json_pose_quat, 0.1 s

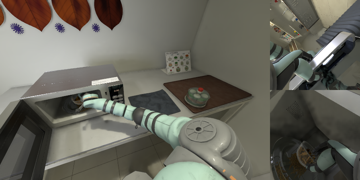R 672 -53 1126, 52 7 -85, 84 11 53, 35, tips 13 16 105, 18 63 105, 4 63 106. L 279 291 1159, -6 -100 -7, 100 -6 1, 25, tips 13 -21 104, 17 -58 105, 3 -58 105. Base. Head -38 36. Camera 66 -52 1569, 63 -50 -59, -62 -79 1
{"right": {"position": [0.672, -0.053, 1.126], "rotation": [0.182, 0.635, 0.722, 0.206], "gripper": 0.035, "thumb": [0.013, 0.016, 0.105], "index": [0.018, 0.063, 0.105], "middle": [0.004, 0.063, 0.106]}, "left": {"position": [0.279, 0.291, 1.159], "rotation": [0.469, 0.534, 0.499, -0.496], "gripper": 0.025, "thumb": [0.013, -0.021, 0.104], "index": [0.017, -0.058, 0.105], "middle": [0.003, -0.058, 0.105]}, "base": [0.000, 0.000, 0.000], "head": [-0.664, 0.630]}

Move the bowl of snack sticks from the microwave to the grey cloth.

{"right": {"position": [0.673, -0.053, 1.126], "rotation": [0.183, 0.635, 0.722, 0.206], "thumb": [0.013, 0.015, 0.105], "index": [0.018, 0.064, 0.105]}, "left": {"gripper": 0.024}}
